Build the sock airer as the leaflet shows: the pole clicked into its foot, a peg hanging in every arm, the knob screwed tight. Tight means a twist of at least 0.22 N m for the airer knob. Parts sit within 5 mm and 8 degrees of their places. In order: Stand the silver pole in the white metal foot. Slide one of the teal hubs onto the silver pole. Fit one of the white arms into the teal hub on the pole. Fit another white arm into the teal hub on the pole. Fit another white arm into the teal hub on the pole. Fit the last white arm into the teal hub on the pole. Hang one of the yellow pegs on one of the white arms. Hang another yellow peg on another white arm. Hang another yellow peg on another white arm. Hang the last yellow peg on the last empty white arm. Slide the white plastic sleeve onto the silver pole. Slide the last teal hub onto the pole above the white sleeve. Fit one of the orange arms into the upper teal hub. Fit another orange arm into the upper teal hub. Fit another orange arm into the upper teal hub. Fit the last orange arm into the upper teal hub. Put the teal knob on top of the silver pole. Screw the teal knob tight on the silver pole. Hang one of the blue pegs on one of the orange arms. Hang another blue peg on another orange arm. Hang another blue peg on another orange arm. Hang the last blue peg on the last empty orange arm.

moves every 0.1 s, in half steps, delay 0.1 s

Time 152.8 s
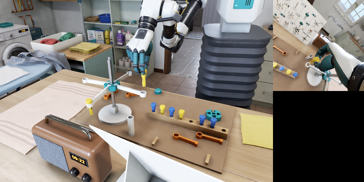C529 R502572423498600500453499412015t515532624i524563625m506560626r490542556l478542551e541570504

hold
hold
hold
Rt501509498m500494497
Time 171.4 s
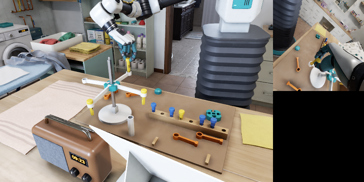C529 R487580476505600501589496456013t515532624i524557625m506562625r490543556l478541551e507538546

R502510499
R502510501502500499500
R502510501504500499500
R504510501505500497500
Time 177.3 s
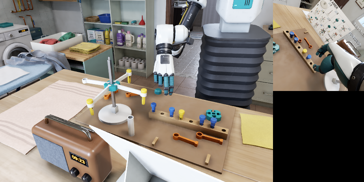C529 R530600430502600499484499401037t515520624i524572625m506573625r490540566l479539560e559587519

R554526454
R536514471
hold
R506500500
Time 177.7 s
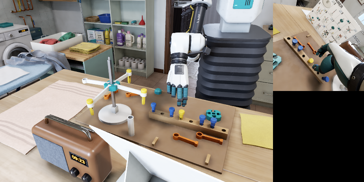C529 R539605421501600501483501401037t515520624i524572625m506573625r490540566l479539560e570588512

hold
hold
R504516501
R504532499498500501500
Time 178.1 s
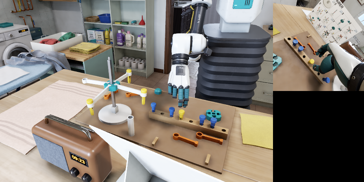C529 R539606421500600500483500401037t515520624i524572625m506573625r490540566l479539560e570588512

R504544499
R504540499
R504534499
R505524497
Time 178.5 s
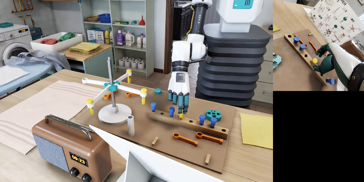C529 R539615421500600500483500401037t515520624i524572625m506573625r490540566l479539560e572589515

R504512499
hold
hold
R502496501
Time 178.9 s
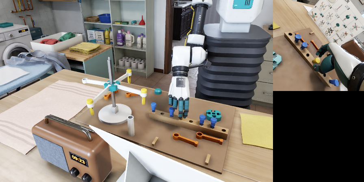C529 R540617420500600499483499401037t515520624i524572625m506573625r490540566l479539560e573590515

hold
Rt500505500i500496500m500495500
hold
Rt500505500m500495500
Rt500504500i500496500m500495500
Rt500504500m500495500
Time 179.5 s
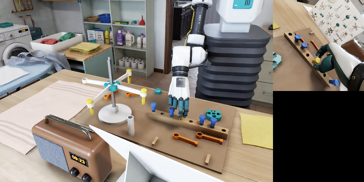C529 R540617420500600499483499401027t515526624i524568625m506567625r490540566l479539560e573590515

Rt500504500i500496500m500495500
Rt500504500i500496500m500495500
Rt500504500i500496500m500495500
Rt500499500i500496501m500500499
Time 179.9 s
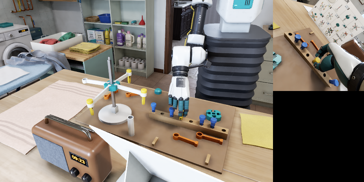C529 R540617420500600499483499401019t515529625i524563625m506562626r490540566l479539560e573590515

Ri500496500
Ri500495500
Ri500494500
Rt500503499i500499499
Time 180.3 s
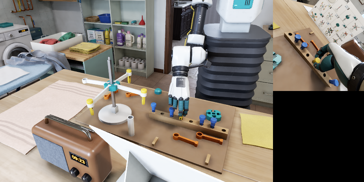C529 R540617420500600499483499401019t515527625i524559626m506563625r490540566l479539560e573590515

Rt501508498i499499499m500498500r500500499l500500499
Rt501509498r500500497l500500497
Ri499498499m500498499
Ri499496499m500496499r500500497
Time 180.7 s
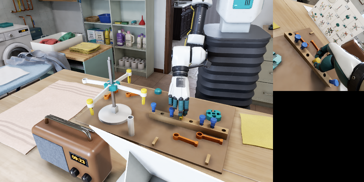C529 R540617420500600499483499401016t515530624i524559625m506563625r490540564l479539558e573590515

Rt501508498i499495498m500495498r500500497l501501498
Rl501501498
Rr500500497l501501498
Rt500508498r500500497l500500498
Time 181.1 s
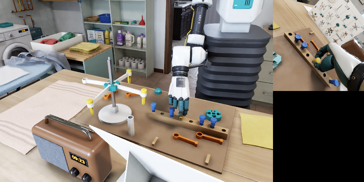C529 R540617420500600499483499401015t515530624i523559625m506562625r490540561l479540555e573590515

R502484501
R504464501i500496499r500501497l500500498
R502444501
R500434500500502500500
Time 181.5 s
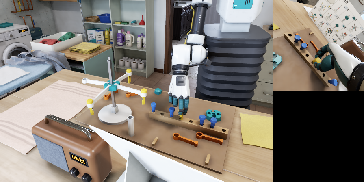C529 R540613420500600499483499401015t515530624i524558625m506562625r490540558l479540553e572589513

R489424497502504501500r500501499l500501499
R469406491502508501500
R445398487499512502500
R423400493499516502500r499502499l500501499
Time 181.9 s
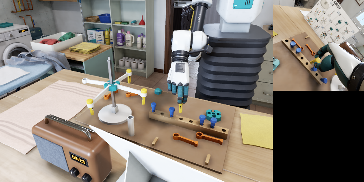C529 R535597419500600500479500402015t515530624i524558625m507562625r490541557l478541552e565584506

R406404501499518502500
R396408504502518501500
R391414509502520501500
R385422515499522502500
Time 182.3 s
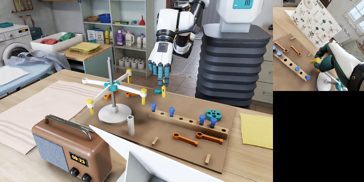C529 R515578419499600501467500405015t515530624i524558625m507562625r490543556l478542551e547572501

R384434523499524504500
R384442525499524502500
R384450531499522502500
R383460542499522502500
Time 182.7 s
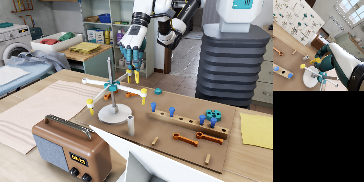C529 R490566423498600501452500412015t515530624i524558625m507562625r490543556l478542551e533561502

R381470554501524504500t501510498i499496499m499494498
R382480566501524504500t501511497i499495498m499494497
R388492572499522502500t501512497
R393500578499520502500t501512497i499494498m500493497
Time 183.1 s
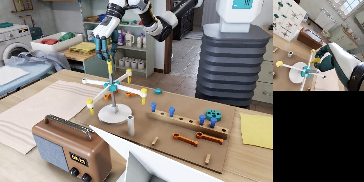C529 R465561435497600502438499421014t515530624i524558625m506562625r490543556l478542551e521552510

R400514582499518502500
R408530589501516504500
R427544580499512502500
R450550562499510502500
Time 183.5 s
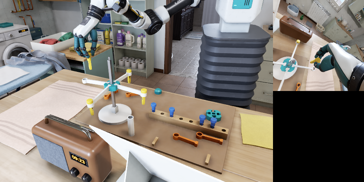C529 R445566452496600502429499429014t515531624i524557625m506562624r490543556l478542551e514548524

R471548539t501511497i499496499
R488542517t501508498i499497499m500495498
R499528504
hold
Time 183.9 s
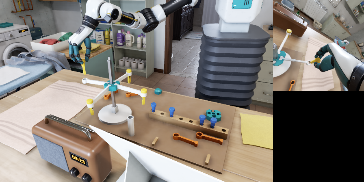C529 R439576459496600502427498432014t515530624i524558625m506562625r490543556l478542551e513549530

R502500501
hold
hold
R504498501
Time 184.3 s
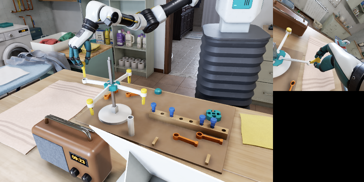C529 R438577459496600502427498432015t515530624i524558625m506562625r490543556l478542551e513549530

R500500500501500498500
R496504501502500494500
R496506499502498494500
R499508498501498496500
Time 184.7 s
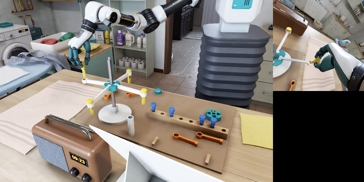C529 R437578459499600503427501432015t515530624i524558625m506562625r490543556l478542551e514549526

R502506501
R503506503
R505506504501500502500
R506508502
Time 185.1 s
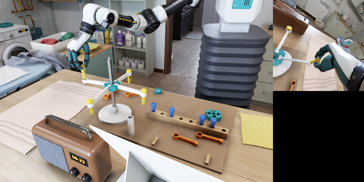C529 R437580458500600503428502431015t515530624i524558625m506562625r490543556l478542551e514549526

R506508502501500504500
R503508503501500504500
R503508503503500505500
R504508501
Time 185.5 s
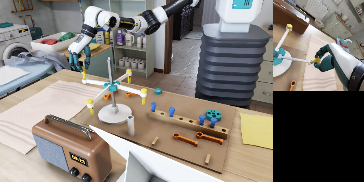C529 R437583458497600504428501431015t515530624i524558625m506562625r490543556l478542551e515551526

R506510502501500502500
R506510502501500504500
R504508501
R504506501501500502500
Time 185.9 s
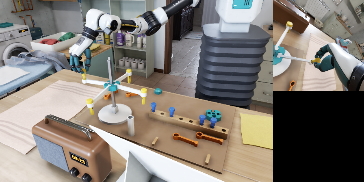C529 R437586458494600505428500431015t515530624i524558625m506562625r490543556l478542551e516553527

R503506503501500502500
R503508503503500503500
R503506503
R504508501501500502500
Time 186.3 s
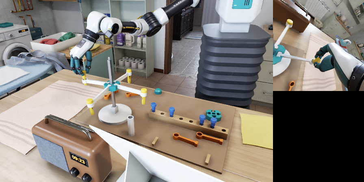C529 R437588459493600507428500431015t515530624i524558625m506562625r490543556l478542551e516554526

R504508501499500502500
R504506501498500499500t499509498
R504502501499500498500
R502502501497500495500
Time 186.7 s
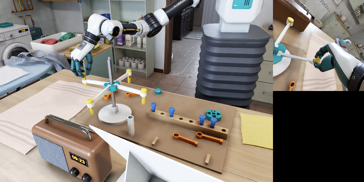C529 R437590458493600506428499431015t515530624i524558625m506562625r490543556l478542551e517554527

R502502501496500493500
R501504502496500493500
R501506504496500493500
R501506504496500493500
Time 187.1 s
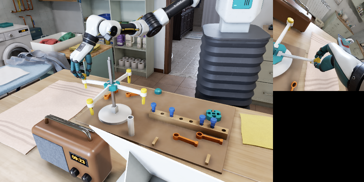C529 R437592458498600504428501431015t514530624i524558625m506562625r490543556l478542551e516553526

R499506502495500494500
R499506502495500494500
R501506502
hold
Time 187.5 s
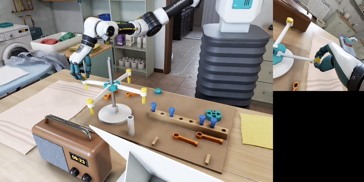C529 R437594458503600501428503431015t514530624i524558625m506562625r490543556l478542551e516552524

R503498503500500500500
Rt501509498
hold
Rt501506499i499498500m500496499
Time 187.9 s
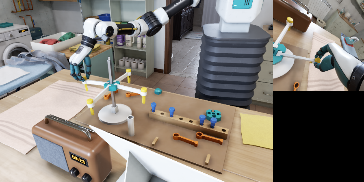C529 R437594458503600501428503431015t515530625i524558625m506562625r490543556l478542551e516552524

Rt500502500i500499500m500499500
R502494501t499499500i500501500m500501500
Rt499497500i500503500m500504500
Rt499495500i500507500m500506500
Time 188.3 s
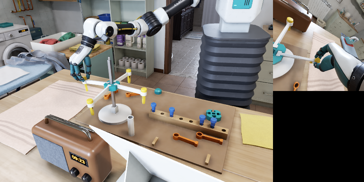C529 R437594458503600501428503431017t515528625i524559625m506563625r490543556l478542551e516552524

Rt500490499i501514499m500511500r500499502l500500503
Rt500493499i500512500m500507500r500498506l500499504
Rt501496499r500498505l501497506
Rr501497504l501498503
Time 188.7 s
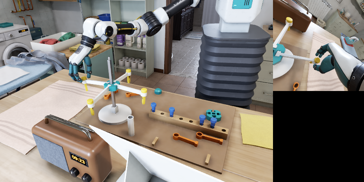C529 R436594458503600501428503431037t514520624i524572625m506572625r490541560l478542554e516552524

Rt500501500r500498503l500500502
Rr500499503l500500502
hold
hold
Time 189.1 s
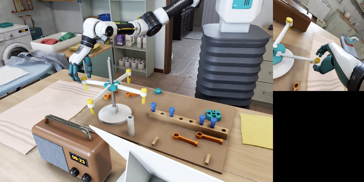C529 R437594458503600501428503431037t515521624i524573625m506573625r490540565l479540558e516552524

Rr500501501l501500501
Rr500501501
R505494504r500501501
Rr500500501l500499501
Rr500500501
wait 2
R505474504t500499500m500501500
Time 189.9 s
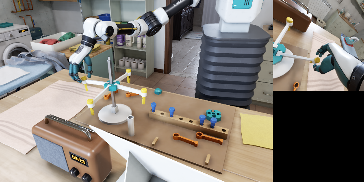C529 R437594458503600501428503431037t515521624i524573625m506573625r490540566l479539560e516552525

R506454500
R509438484499496502500
R515440458496494505500
R523452423491490516500
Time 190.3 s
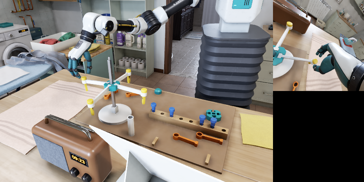C529 R437585456502600501429502430038t515520624i524573625m506573625r490540566l479539560e515550522

R531466397486488525500
R548476383481484534500
R564480388481482536500
R586492397484480531500
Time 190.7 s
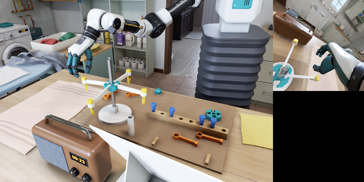C529 R444579435484598490437482424038t515520624i524573625m506573625r490540566l479539560e523556513

R604500404492480520500
R612512419503480505500
R615524432514480490500
R615542453522480477500
